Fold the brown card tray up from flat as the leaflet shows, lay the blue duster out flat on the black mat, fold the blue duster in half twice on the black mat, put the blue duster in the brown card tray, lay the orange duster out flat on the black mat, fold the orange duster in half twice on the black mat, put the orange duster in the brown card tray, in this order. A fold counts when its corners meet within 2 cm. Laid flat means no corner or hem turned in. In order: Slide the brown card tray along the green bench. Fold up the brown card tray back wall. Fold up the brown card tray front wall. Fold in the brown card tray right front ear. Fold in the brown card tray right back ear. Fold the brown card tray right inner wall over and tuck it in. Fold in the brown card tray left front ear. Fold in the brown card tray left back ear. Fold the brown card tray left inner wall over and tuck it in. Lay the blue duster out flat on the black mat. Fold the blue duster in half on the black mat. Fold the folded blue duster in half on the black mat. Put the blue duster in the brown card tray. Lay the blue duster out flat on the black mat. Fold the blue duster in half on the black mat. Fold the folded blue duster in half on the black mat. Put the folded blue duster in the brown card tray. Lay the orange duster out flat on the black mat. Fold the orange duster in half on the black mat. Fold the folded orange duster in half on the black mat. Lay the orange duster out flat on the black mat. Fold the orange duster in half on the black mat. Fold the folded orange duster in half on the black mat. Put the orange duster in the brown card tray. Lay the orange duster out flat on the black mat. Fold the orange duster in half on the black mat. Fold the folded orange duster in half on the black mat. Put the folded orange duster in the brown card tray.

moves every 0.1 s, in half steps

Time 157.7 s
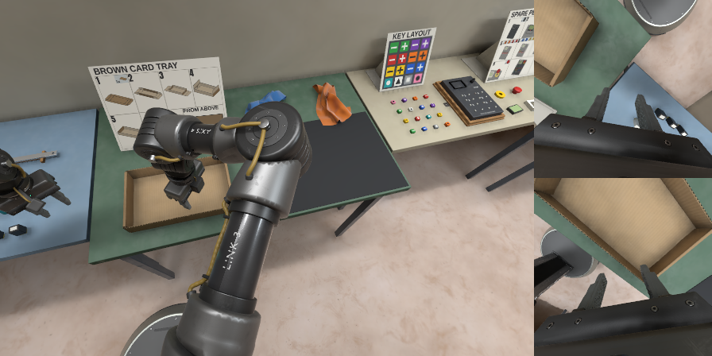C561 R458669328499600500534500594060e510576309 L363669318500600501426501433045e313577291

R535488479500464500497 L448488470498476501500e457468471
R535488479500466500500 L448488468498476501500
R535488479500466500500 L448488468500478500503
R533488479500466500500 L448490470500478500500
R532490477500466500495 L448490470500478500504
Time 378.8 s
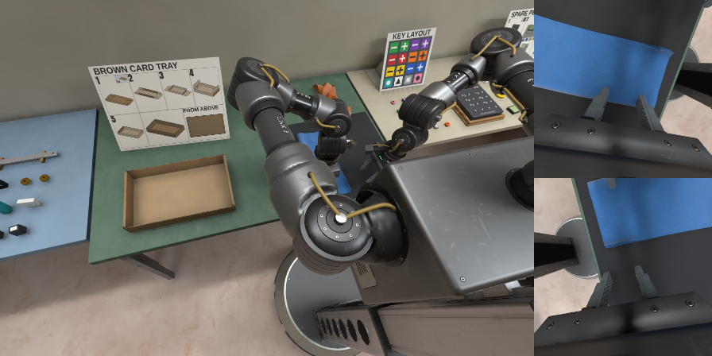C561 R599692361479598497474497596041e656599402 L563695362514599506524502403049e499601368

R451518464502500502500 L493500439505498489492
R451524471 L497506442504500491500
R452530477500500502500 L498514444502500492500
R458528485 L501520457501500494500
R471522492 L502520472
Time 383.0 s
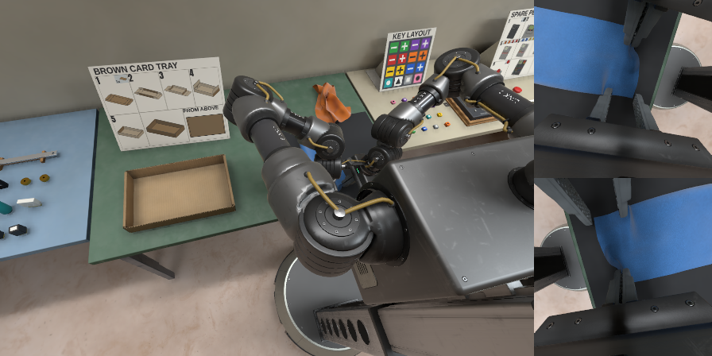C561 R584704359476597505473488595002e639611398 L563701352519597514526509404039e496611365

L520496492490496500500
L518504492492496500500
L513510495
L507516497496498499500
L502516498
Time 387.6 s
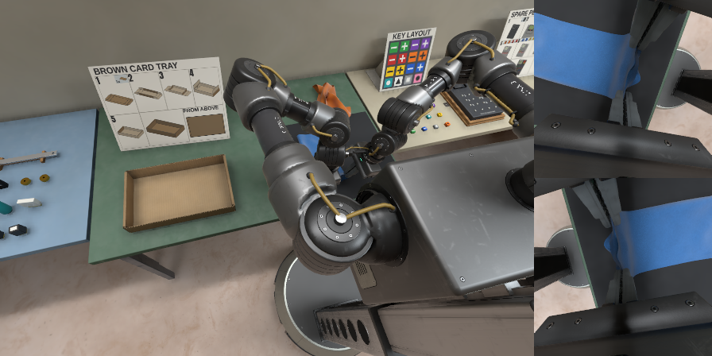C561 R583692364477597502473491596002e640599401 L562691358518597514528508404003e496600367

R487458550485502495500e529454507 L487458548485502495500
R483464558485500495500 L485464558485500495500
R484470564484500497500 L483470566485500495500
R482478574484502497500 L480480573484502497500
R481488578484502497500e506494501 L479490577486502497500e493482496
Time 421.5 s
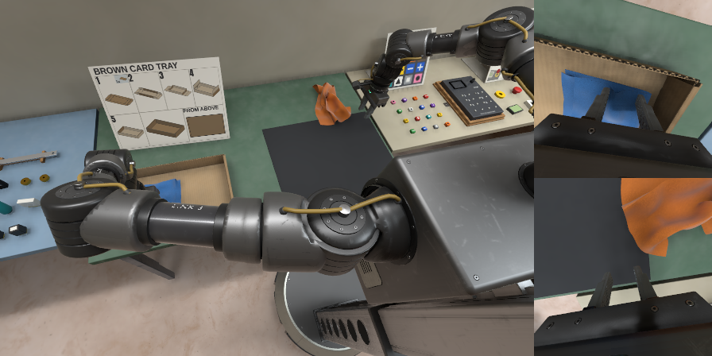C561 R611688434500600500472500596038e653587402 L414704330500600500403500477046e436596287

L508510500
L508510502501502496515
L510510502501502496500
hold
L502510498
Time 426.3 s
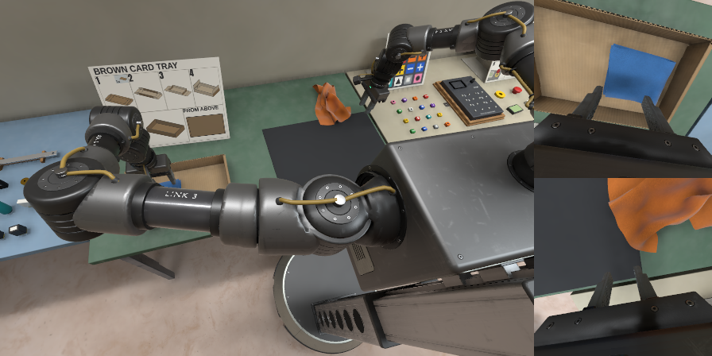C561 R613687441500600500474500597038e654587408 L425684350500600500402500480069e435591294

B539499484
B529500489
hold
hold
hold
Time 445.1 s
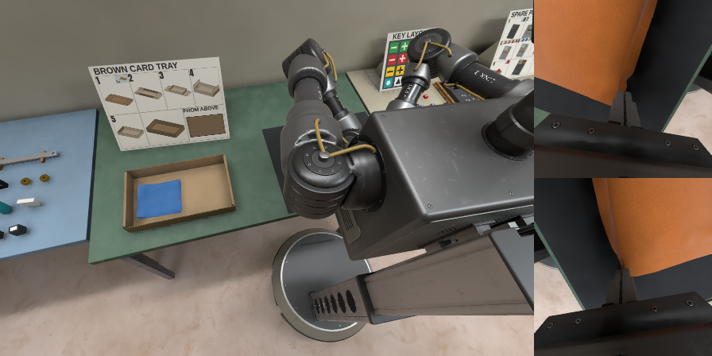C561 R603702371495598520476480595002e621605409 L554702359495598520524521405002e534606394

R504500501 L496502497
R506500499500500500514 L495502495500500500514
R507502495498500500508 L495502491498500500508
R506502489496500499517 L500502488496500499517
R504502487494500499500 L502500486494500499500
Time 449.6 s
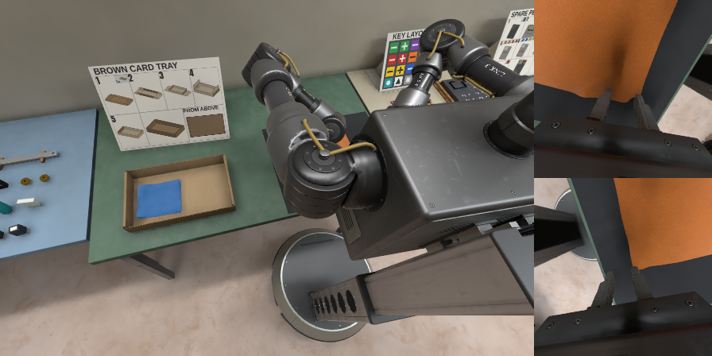C561 R607696360500600499475501597030e627601412 L551704357500600499531499405039e508608392

L501502492500500500505
L501502492
L501500494
L501494494
L500486498
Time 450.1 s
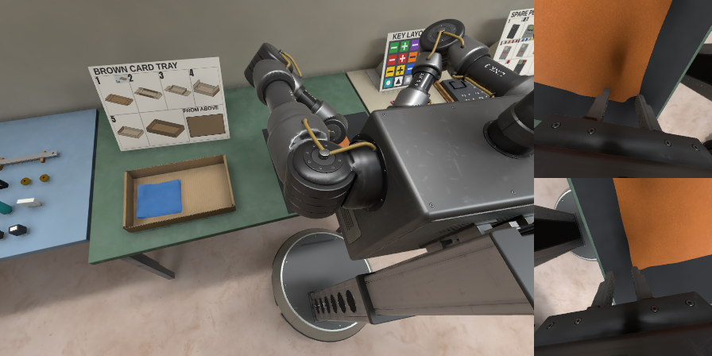C561 R607696360500600499475501597030e627601412 L551704355500600499531499405044e509608392

L504472501
L506464501e518458511
L506472501
L502488500
hold
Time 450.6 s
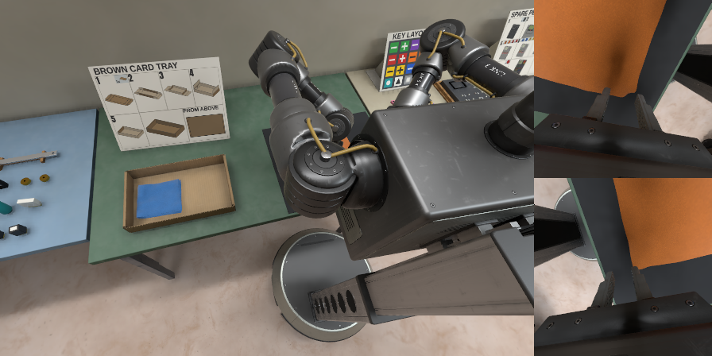C561 R607696360500600499475501597030e627601412 L552698355500600499531499405044e512602394

hold
hold
L502500498500508500503
L502500498500516500495
L501500496502526500500
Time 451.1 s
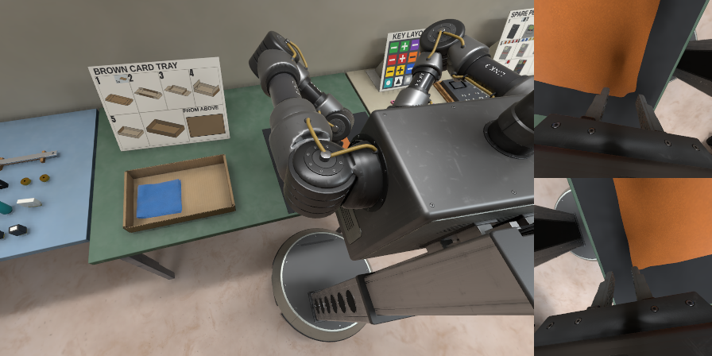C561 R607696360500600499475501597030e627601412 L552698355500600499525499403046e512602394

L499500496502532500488
L501502494502536500500
L501502494500536500497
L501502494500536500500
L499502496502536498497
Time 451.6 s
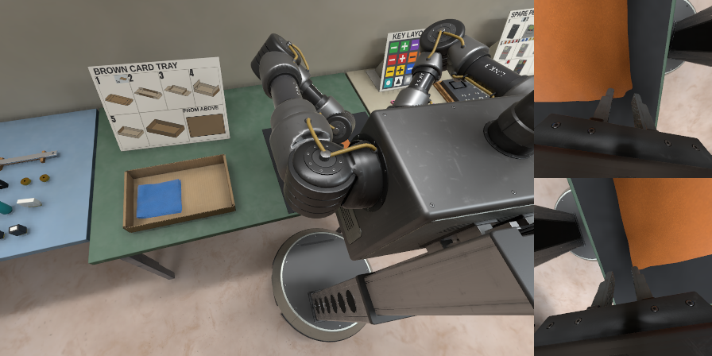C561 R607696360500600499475501597030e627601412 L552699354500600500494500400029e513603394

L501502494502538498500
L501502494502538500496
L501504494502538500500
L499506494502534500500
L499512496500526500500
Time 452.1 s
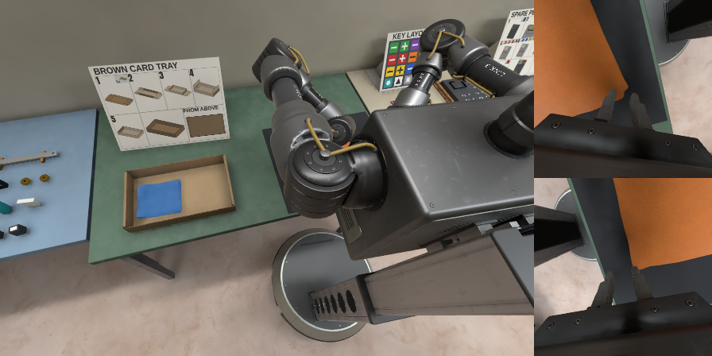C561 R607696360500600499475501597030e627601412 L552700352501600502464502407025e514606393

L500516498500514500500
L500520500500506500500
L500520500
L500516500
L500512500
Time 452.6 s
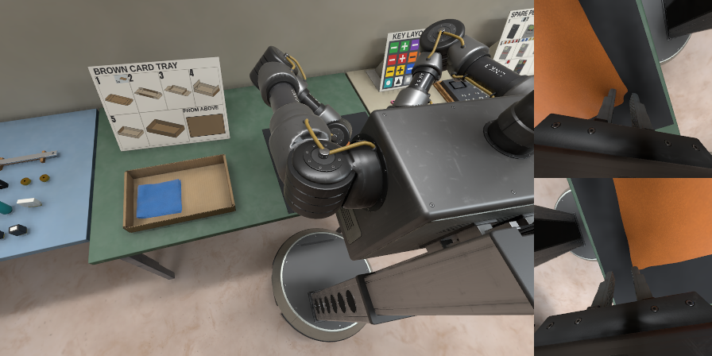C561 R607696360500600499475501597030e627601412 L552704352501600501459502409025e513610392

hold
hold
L500502500
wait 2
L502502502500500500495
L501502504500500500490
L503504507
L503504507502500500487
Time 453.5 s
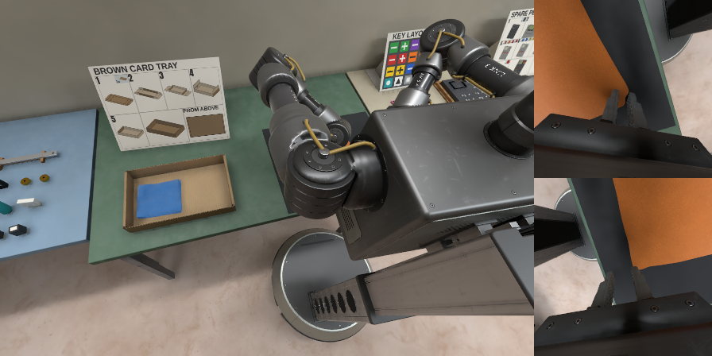C561 R607696360500600499475501597030e627601412 L552704353501600502460502409016e512611392

L503504507502500498500
L501504504502500498497
L501504506502500498500
L501504504504500499500
hold
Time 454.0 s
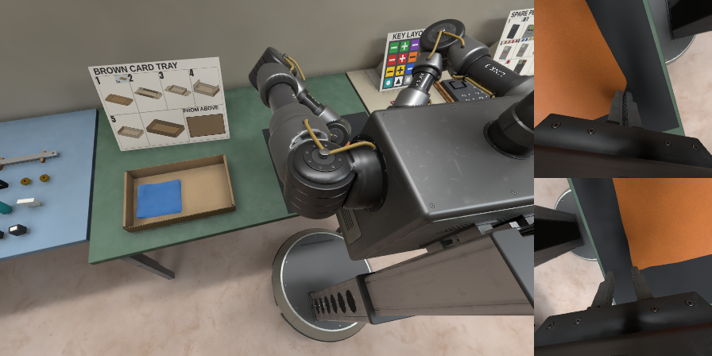C561 R607696360500600499475501597030e627601412 L553704354502600504460505409004e512611392

L502504502
hold
hold
L498502498491500503508
L497500493485500506517
L495500491487500506500
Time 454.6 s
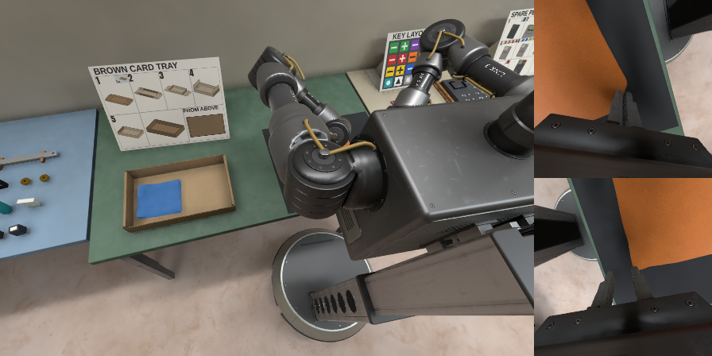C561 R607696360500600499475501597030e627601412 L553704354501600500460500409005e511610392

L496498489495500503525
L496498489
L496500489500500500504
L497500491e504498501
L497500493
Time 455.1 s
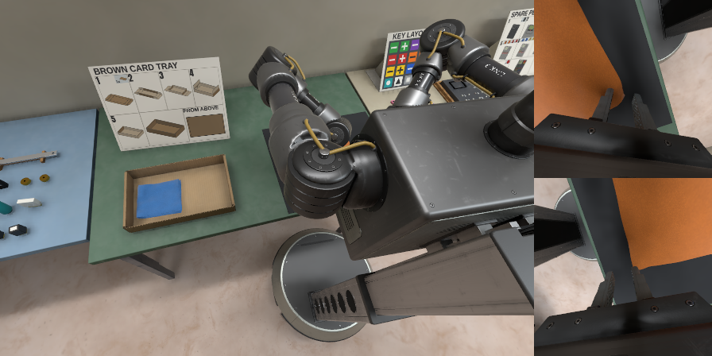C561 R607695360500600499475501597030e627601412 L552704352499600498460498409034e512610392

hold
hold
hold
L500492500
L502482502502496498500
L503476507502484498500
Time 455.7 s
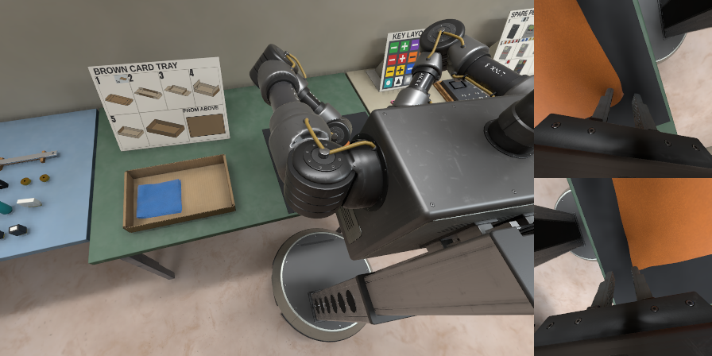C561 R607696360500600499475501597030e627601412 L552703351499600498460498408034e513609392

L502476511502470498500
L502480511502462500500
L501484508502462500500
L501490506500474500500
hold
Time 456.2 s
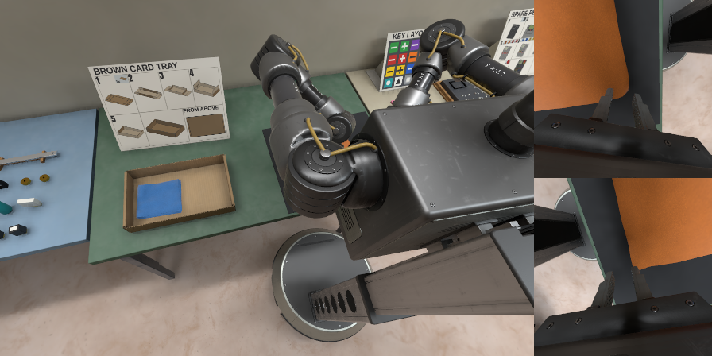C561 R607696360500600499475501597030e627601412 L552698354500600500486500401034e513604393

hold
hold
L500504510
L499508520
L498514522
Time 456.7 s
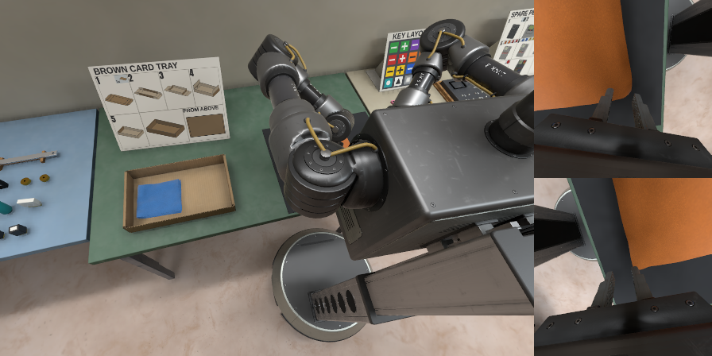C561 R607696360500600499475501597030e627601412 L552699356500600500487500401034e511604393

L498518514
L499520506
L498520498
L497516493
L497512493
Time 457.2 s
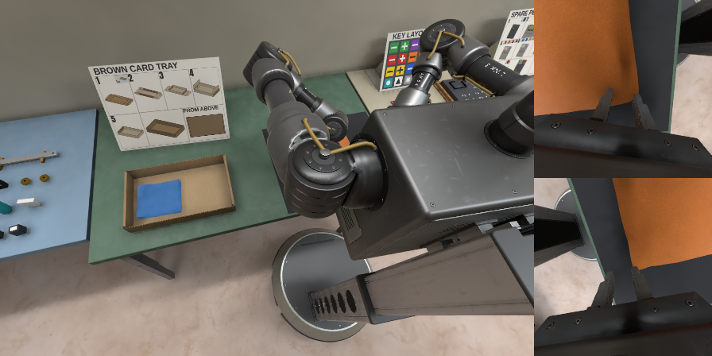C561 R607696360500600499475501597030e627601412 L552703357500600500487500401034e508608392

L498508498
L500506500
L500504500
L500502500
L500494500500498500500
L500486500500494500500
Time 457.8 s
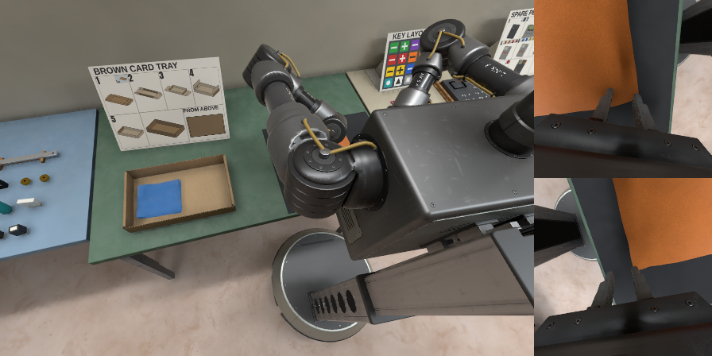C561 R607696360500600499475501597030e627601412 L551704356500600500487500401034e508609392

L503476496500482500500e517474509
L503472492500470500503
L504476490500464500500
L504484490500466500500
L503494492500476500500
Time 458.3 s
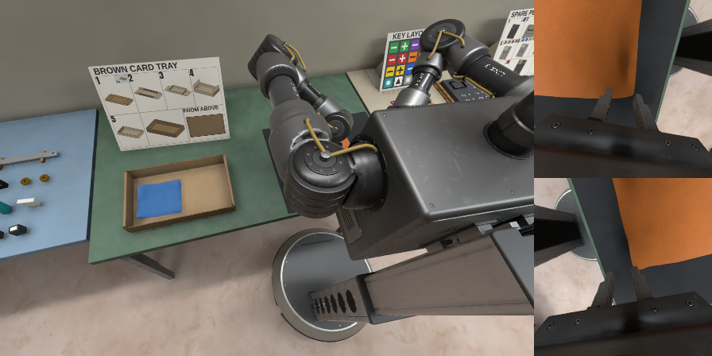C561 R607695360500600499475501597030e627601412 L552699355500600500510500401037e512603393

hold
L500500500
hold
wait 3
R499504508502500500505 L500500498500496500500
R497510518502500500504 L501500496500492500500
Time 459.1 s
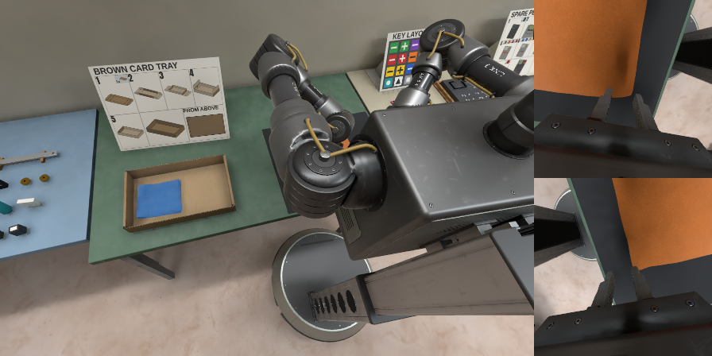C561 R606696361500600500475500597031e627601412 L552699355500600500515500401037e513603393

R496512524 L501502494500490500500
R496512524500498500500 L501502494500490500500
R496512524 L501500492502490500500
R494510521502498500500 L499500492502492500500
R495506515
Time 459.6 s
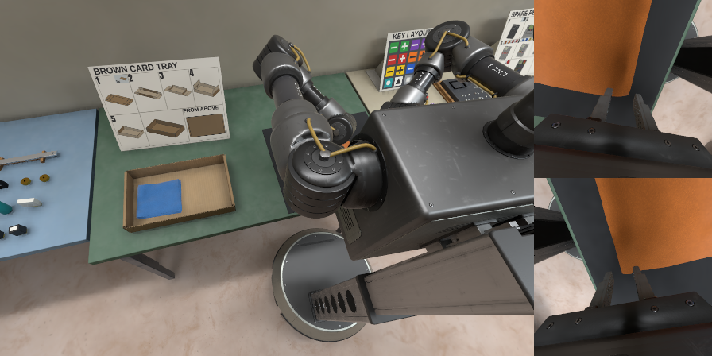C561 R606699366500600500474500597034e632602414 L552699353500600501523501403037e515604394

R499502506 L500500498500498500500
R500500500500500500505
R500500500 L500500500
R500500500
R500500500500500500497
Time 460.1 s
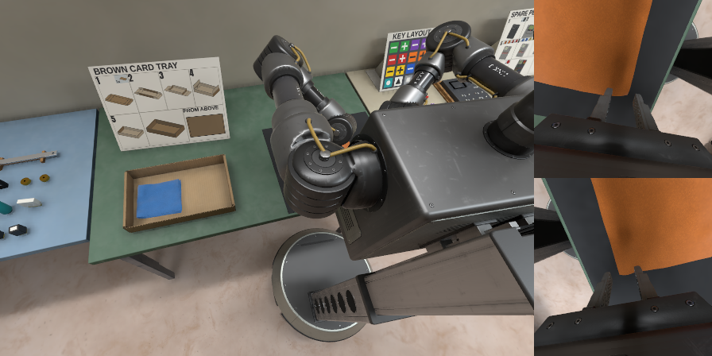C561 R605699367500600501474499597039e633602414 L552699353500600501524501403037e515604394

hold
hold
R502510500 L498510500
R506520501 L496522499
R506526503 L494528497
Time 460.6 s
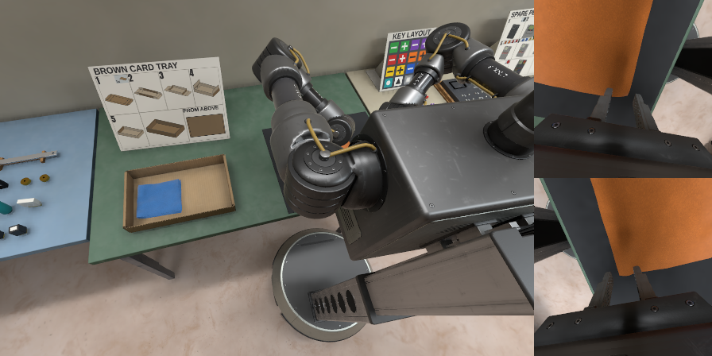C561 R606701367500600501474499597036e634604414 L552701353500600501524501403037e514606393

R506524503 L494524499
R504520501 L496518497
R502512500500500500494 L498512500500500500494
R500506502 L500506502
R499504504500500500489 L499504504500500500489
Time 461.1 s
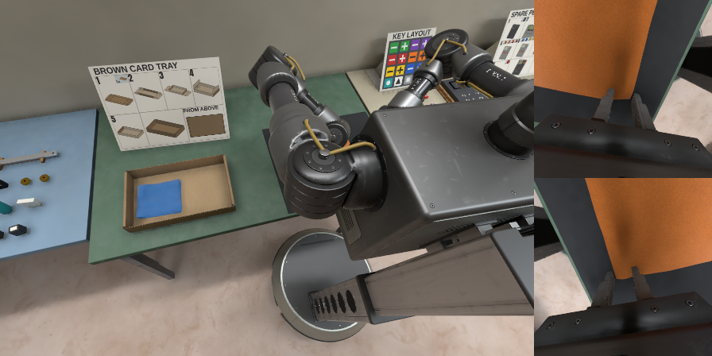C561 R606705368500600501474499596031e636607413 L551705352500600501524501403031e512610392

R499504506 L499504506
R499504506500500500495 L499502506500500500495
R499504508 L499502508
R499504506498500500494 L499502508498500500495
R499504508 L499502508
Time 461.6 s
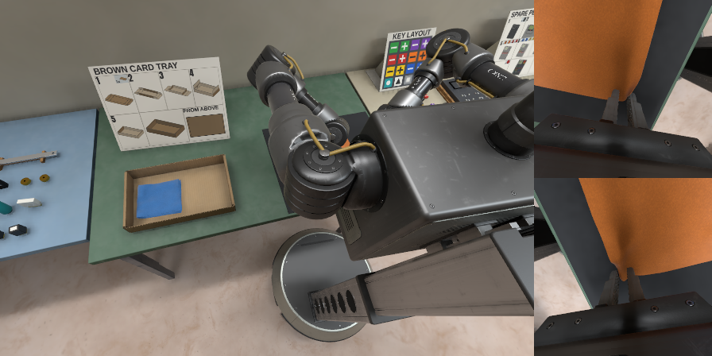C561 R606705369500600501474499596015e637607414 L551704354500600501524501403015e511610392

R499504508498500500495 L499502508498500500495
R499504508 L497502508
R499504508500500500500 L497502508500500500497
R499504508502500500497 L499504508502500500500
R499506508502500500495 L499504508502500500495
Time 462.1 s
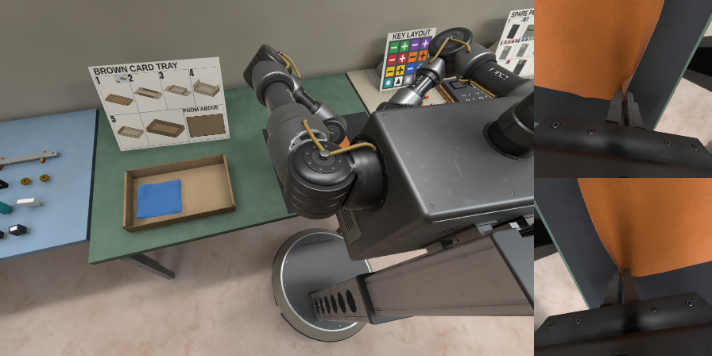C561 R606704371499600501473499596005e638607414 L550704355500600501524501403007e509609392

R499506508502500500500 L499504508504500501500
R499506508502500500500 L499504508
L499504508
R499506504502500500500 L499504506502498502500
hold
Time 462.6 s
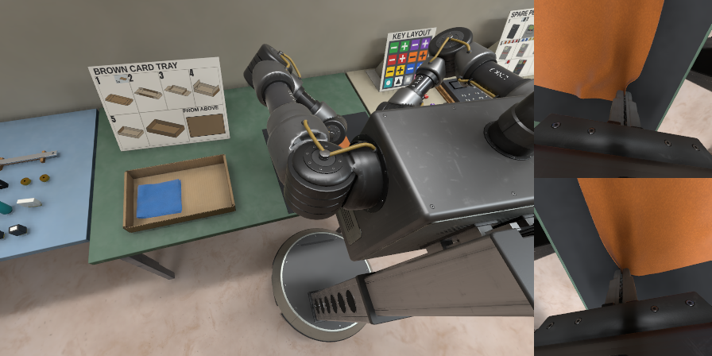C561 R605705372499600502473497596002e638606414 L550704356500600503525503403002e509609392

hold
L500504502500500500500
R500502502 L500500502
R499498504 L500496502
R499490504 L500490502
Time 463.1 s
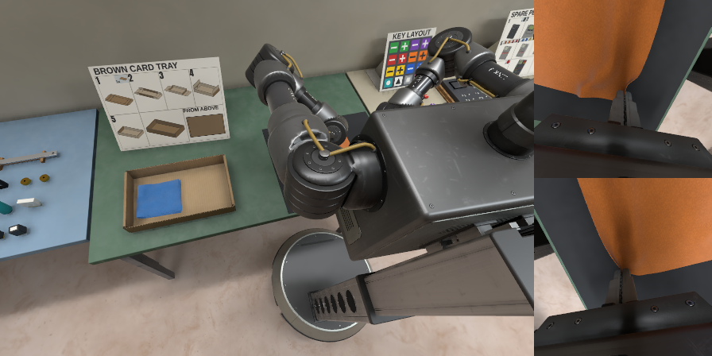C561 R605704372499600503473497596002e637606414 L550704357499600503525503403002e510609392

R500480502 L500480502
R498470502 L499472504
R497464506e495458505 L497462508
R499468508 L497466508
R499482506 L499480504e501474504
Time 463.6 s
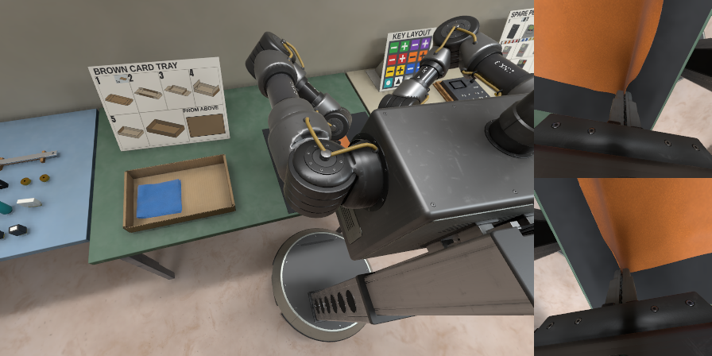C561 R605697373499600503473497596002e637599415 L550697358499600503525503403002e510601393

hold
hold
hold
R496478512496502499500 L496480512496500499500
R492458523492504499500 L492458525492500499500
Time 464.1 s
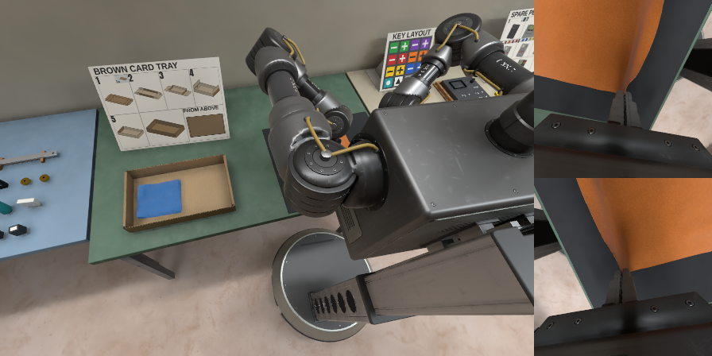C561 R605696374499600502474498596002e637597415 L550695359499600502525502403002e509599393

R487446540490504498500 L487446542490500496500
R485450552488502496500 L485450554488500496500
R481456564488500496500 L481456566488500496500
R480464572490500498500 L480462572488500498500
R479474576490500498500 L479474578490500498500e457462481
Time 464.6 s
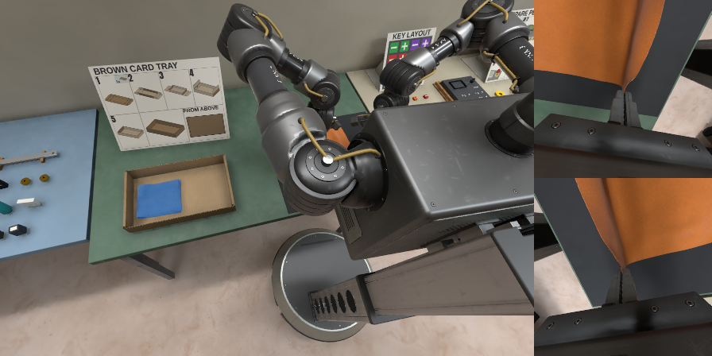C561 R601684387502600493475507597002e646585417 L545684372502600493525493403002e493584389

R481484578490500498500e510478500 L480484580490500496500
R478496580490500496500 L480498582490500496500
R478506580490500496500 L478508582490500496500
R477524575490500498500 L479526580490500498500
R480530574490500498500 L479530576490500498500
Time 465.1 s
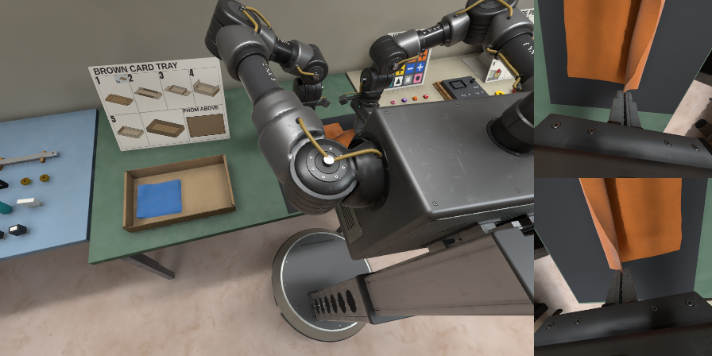C561 R596683405504599485475516596002e645583417 L541683390504599485524485404002e488582387

R482540568490500498500 L482538570490500498500
R484544560490500496500 L485542562492500497500
R485544552492500497500 L485546554492500497500
R486544544492500497500 L486544546492500499500
R490538535492502499500 L490538537490500498500
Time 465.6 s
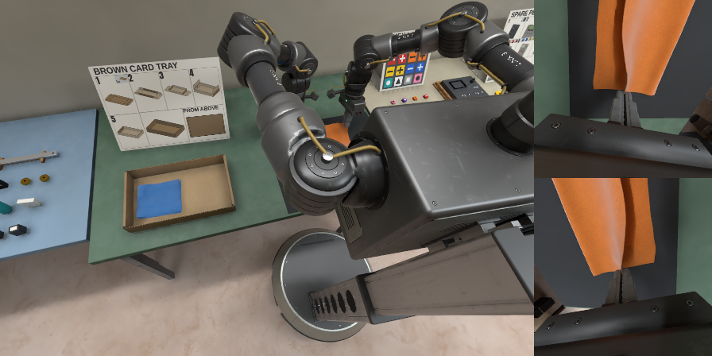C561 R592694421507597475476526594002e633592415 L536694408506597476524475406002e495590390

R494532525492502499500 L493530527490500498500
R498518514494500499500 L497516516
L499506506
hold
hold
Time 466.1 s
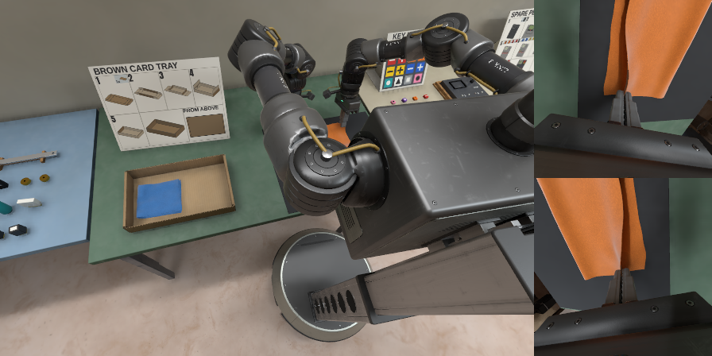C561 R591698425507595471476530592002e627597413 L535698411507596472523471407002e500594391

L500500498
R500504502 L500504502
R497510504500498500500 L497512506
R495516505500496500500 L497516508
R495516507 L497518508
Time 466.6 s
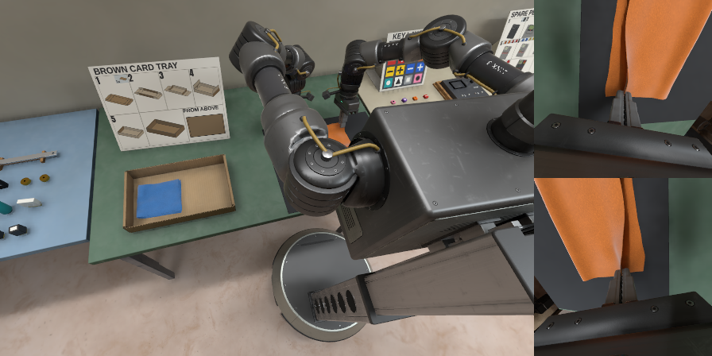C561 R590700425507595471475530592002e626598412 L535700412507596472523471407002e501596392

R496512510502500500508 L496512510500500500514
R496508512 L496508510502500500508
R498504512506500503517 L496504512506500501513
R498502514508500503500 L496502513508500503500
R497500516512500502500 L495500515510500504505
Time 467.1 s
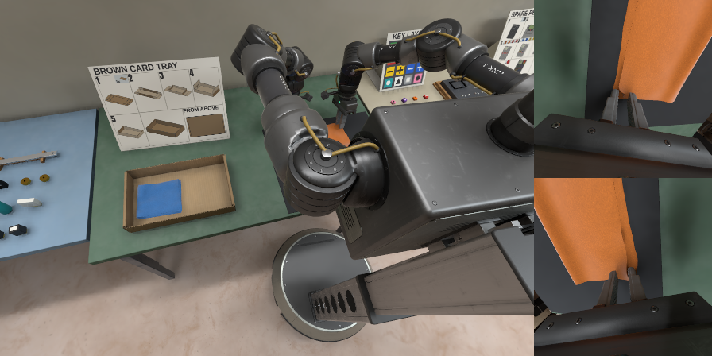C561 R589702428506596474475526593019e625600412 L534702415506596474524474406019e501597392

R495500515512500502500 L497500516513500504500
R495502515513500504500 L495502515516500503500
R495504517515500505500 L498504514516500503500
R495506517515500505505 L498504514514500502500
R495504517512500504500 L497504516512500502500
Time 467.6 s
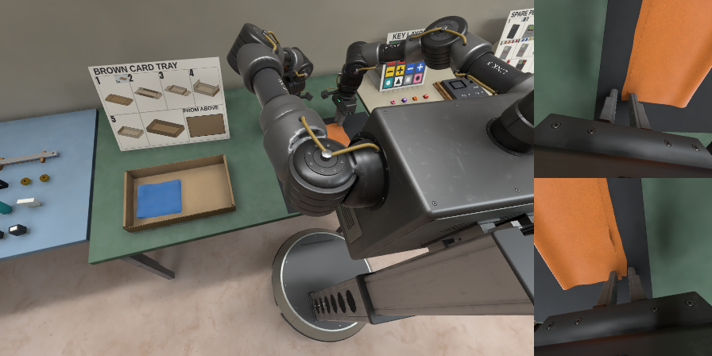C561 R588703432504599486474515595019e628599413 L533703419504599486524485404021e499596391

R495504519510500502500 L495504515510500504500
R495502517510500502497 L495502515510500504500
R495498517510500502500 L496500513510500502500
R498494514508500503500 L496496512508500501500
R498488512506500503500 L498488510506500501505
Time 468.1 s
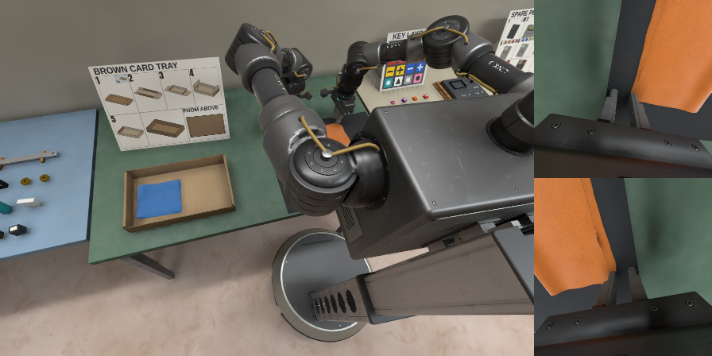C561 R587703436502600493474507596021e629599413 L532703422502600493524493403021e498596391

R499478508506500501500 L502476511506500501500
R501464506506500501509 L505464507506500501509
R500456498508500501500 L510456502508500503500
R501462494 L511462498508500503500
R501478494504500501500
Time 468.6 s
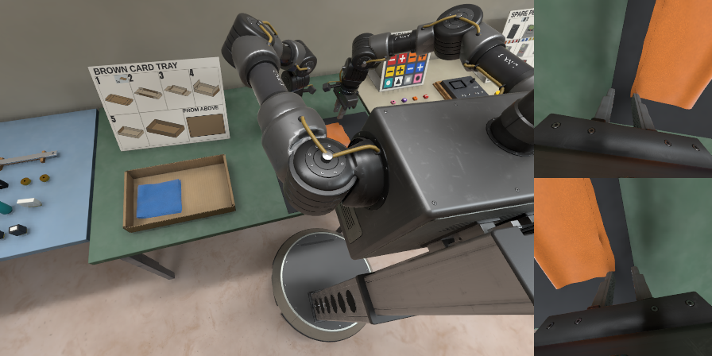C561 R587695437500600499474501596030e633592415 L534695424500600500524500403030e496590391

L502494498
hold
hold
hold
hold
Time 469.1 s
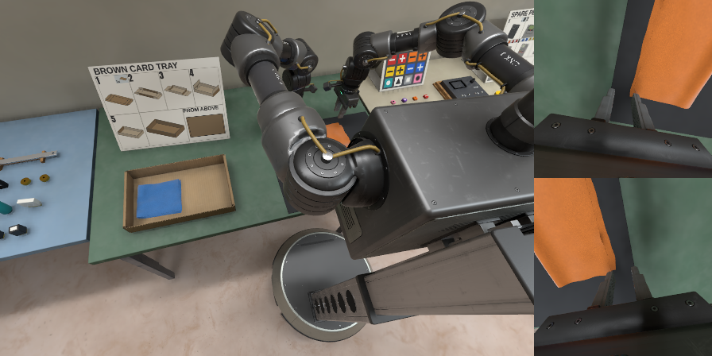C561 R587694437500600500474500596030e634591415 L534694423500600500524500403030e496589390

hold
R509498495 L502502490500500500495
R516494489 L504502476500502500485e494494499
R527488482 L505504460502506500500
R537484476 L508506451502506500495
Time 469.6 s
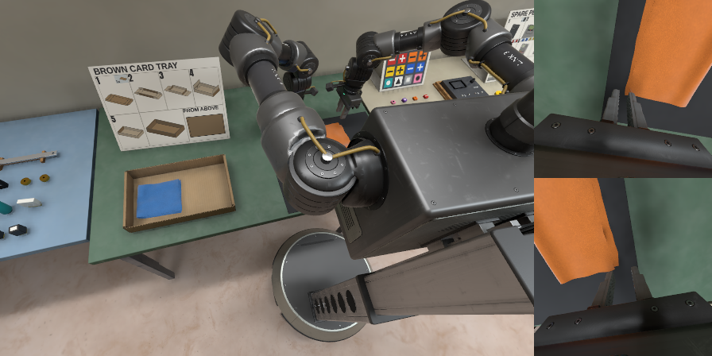C561 R589693436500600500474500597030e638590416 L534695421500600500524500403015e495589390

R541482470 L509518449502506500500
R540484470 L508528455502504500500
R538486470 L505532468
R538488470498500502504 L503530480
R538488466 L501526492
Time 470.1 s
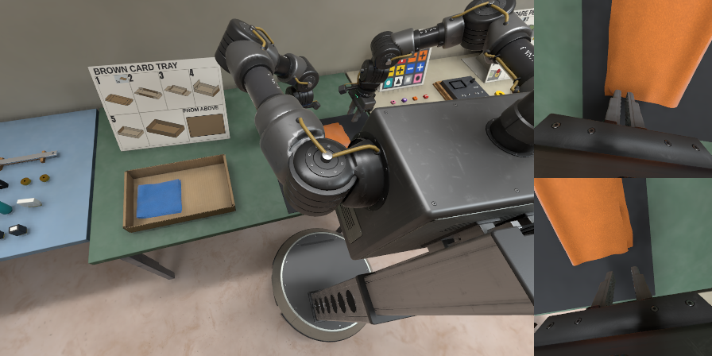C561 R599690429500600500474500596030e650586417 L536700410500600502520502402009e492593389

R539488464499500504500 L500522498
R535492461499500504500 L500516500
R531494459497500504500 L500512500500500500506
R527498458497500506500 L500506502
R525498458497502506500 L499504504498500500509
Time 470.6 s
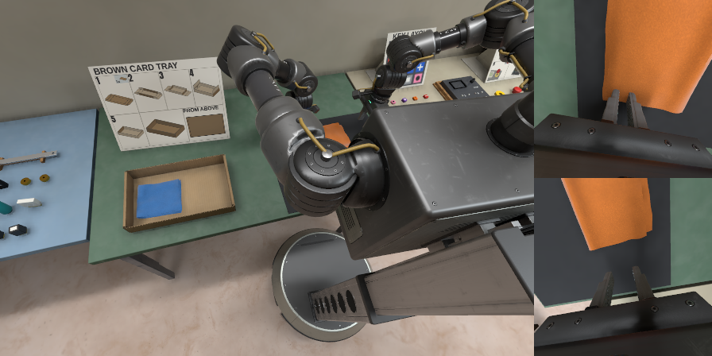C561 R608687418496600499474500596034e662585417 L536704410500600502520502402015e493596389

R526500456497502506500e541500497 L499504506
R526500456497500506504 L499504506500502500506
R526502456499500508500 L497502508
R524502455499500508500 L497502508500500500507
R522502455497502508500 L497502508
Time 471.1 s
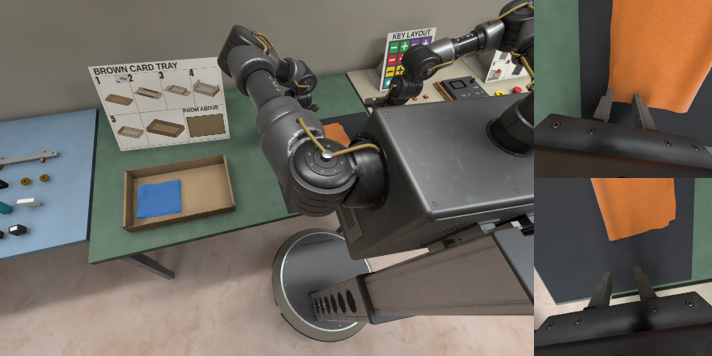C561 R614688408491600498475500597038e673587416 L536704411500600501519501402033e493596389

R522502455497502508500 L499504506498500500506
R522504453497500508500 L499504506
R522504455497500508500e536508492 L499502508500500500504e508496503
R518502465 L499502508
R513500474499500504500 L497502506
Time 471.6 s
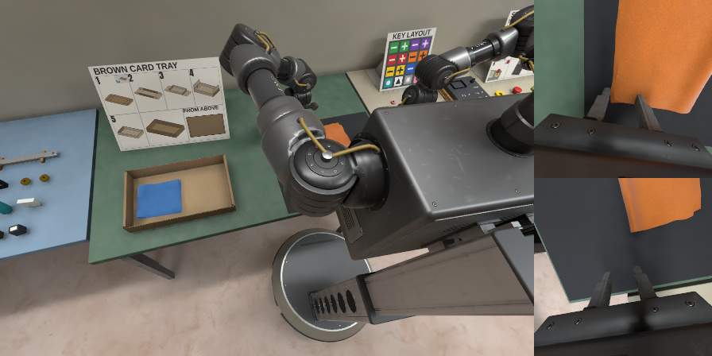C561 R619688397484599495475501597038e681589414 L536704413500600500519500402044e494596390

R507500485 L497494504
L500486502500502500504
L504482501500508500500
L510482502500516500506
L516480501500526500500
